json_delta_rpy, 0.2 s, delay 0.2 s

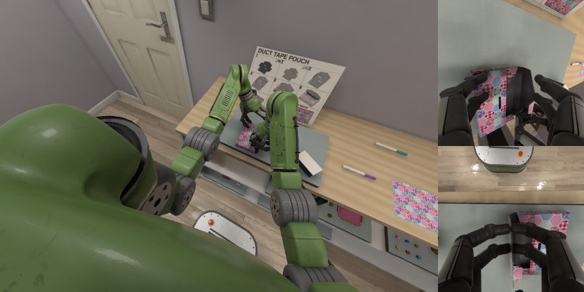R 504 43 61, 0 3 -100, -5 100 3, 0, tips 19 -7 130, 18 7 131, -18 6 131, -18 -7 131. L 604 103 82, 4 -51 -86, 5 -86 51, 80, tips 19 48 147, 18 -48 147, -18 -48 146, -18 48 147. Base. Camera 90 33 647, 46 26 -85, 49 -87 0

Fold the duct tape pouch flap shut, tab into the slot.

{"right": {"position": {"x": 0.3, "y": -0.1, "z": 0.5}}, "left": {"grip": 0.64}}
